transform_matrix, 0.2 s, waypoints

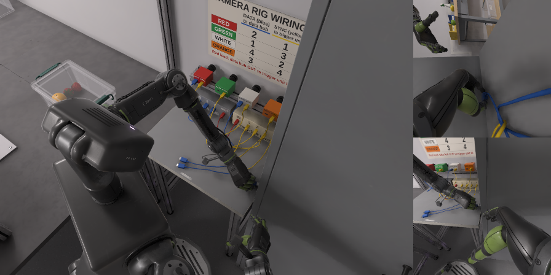R 312 -145 135, -14 61 -78, 98 22 0, 96, tips 15 -12 123, 21 106 124, 4 106 125, -13 107 122, -28 104 102. L 492 13 11, 63 -37 -69, 47 88 -4, 8, tips 10 -29 123, 16 -60 123, 7 -46 62, -10 -44 55, -22 -42 50. Base. Camera 61 -356 1085, 30 50 -81, 85 -53 -1
right matrix: -0.166 0.976 -0.140 0.312 0.761 0.217 0.612 -0.145 0.628 -0.005 -0.779 0.135; gripper: 0.096; thumb: 0.015 -0.012 0.123; index: 0.021 0.106 0.124; middle: 0.004 0.106 0.125; ring: -0.013 0.107 0.122; little: -0.028 0.104 0.102
left matrix: -0.622 0.470 0.626 0.492 0.295 0.881 -0.369 0.013 -0.725 -0.045 -0.687 0.011; gripper: 0.008; thumb: 0.010 -0.029 0.123; index: 0.016 -0.060 0.123; middle: 0.007 -0.046 0.062; ring: -0.010 -0.044 0.055; little: -0.022 -0.042 0.050
base: 0.000 0.000 0.000

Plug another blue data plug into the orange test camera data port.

right matrix: -0.164 0.976 -0.140 0.312 0.762 0.216 0.610 -0.145 0.626 -0.006 -0.780 0.135
left matrix: -0.571 0.602 0.558 0.491 0.395 0.797 -0.456 0.015 -0.720 -0.039 -0.693 0.010; gripper: 0.000; thumb: 0.016 -0.042 0.121; index: 0.017 -0.053 0.122; middle: 0.007 -0.044 0.068; ring: -0.010 -0.042 0.061; little: -0.021 -0.040 0.055
